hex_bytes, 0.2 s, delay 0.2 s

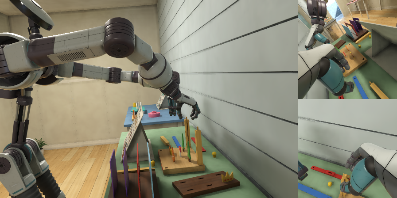R 198 269 1365, -4 90 43, 100 0 8, 47, tips 21 24 154, 30 91 155, 5 91 155. L 130 272 1534, -4 100 -5, 9 6 99, 39, tips 21 -28 153, 30 -88 154, 6 -88 154. Base. Camera 1252, -1 11 99, 100 9 0

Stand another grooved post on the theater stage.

7786FC7648AD7326EC9808008008008008008008008008008268268397B1834991A9E800800800800800800800800800800800800
